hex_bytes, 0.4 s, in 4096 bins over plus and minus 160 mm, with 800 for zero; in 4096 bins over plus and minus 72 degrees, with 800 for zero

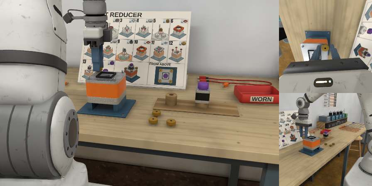R -131 213 810, -1 100 0, 12 0 99, 32. Base. Camera 334, 0 35 94, 100 1 0

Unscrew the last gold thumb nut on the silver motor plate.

8008088087F9801CE0B5D800800800
